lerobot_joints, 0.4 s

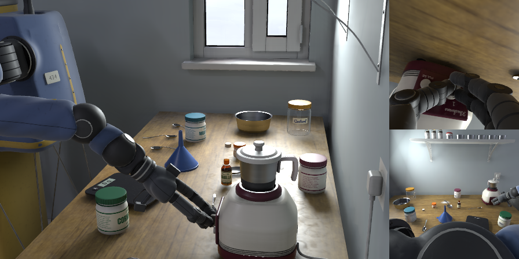R joints 101 77 -108 99 -36 0 -6, 881 -565 65, 68 26 -69, -44 89 -9, 0, tips 0 -10 176, 15 2 176, -15 11 179. Torso joints 506. Base. Camera 1187 -1564 618, -30 91 -30, 95 31 -2
{"j1.pos": 101.2, "j2.pos": 77.1, "j3.pos": -108.0, "j4.pos": 99.3, "j5.pos": -35.8, "j6.pos": 0.1, "j7.pos": -6.0, "grip.pos": 0, "thumb_x.pos": 0.0, "thumb_y.pos": -9.8, "thumb_z.pos": 175.9, "index_x.pos": 15.2, "index_y.pos": 2.3, "index_z.pos": 175.9, "middle_x.pos": -15.2, "middle_y.pos": 11.1, "middle_z.pos": 178.9, "t1.pos": 506.2, "forward.pos": 0.0, "left.pos": 0.0, "turn_left.pos": 0.0}

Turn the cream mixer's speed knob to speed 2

{"j1.pos": 101.2, "j2.pos": 77.7, "j3.pos": -109.5, "j4.pos": 96.8, "j5.pos": -31.9, "j6.pos": 7.8, "j7.pos": -2.6, "grip.pos": 0, "thumb_x.pos": 0.0, "thumb_y.pos": -1.9, "thumb_z.pos": 172.8, "index_x.pos": 15.2, "index_y.pos": -0.8, "index_z.pos": 174.4, "middle_x.pos": -15.2, "middle_y.pos": -0.2, "middle_z.pos": 174.2, "t1.pos": 506.1, "forward.pos": 0.0, "left.pos": 0.0, "turn_left.pos": 0.0}
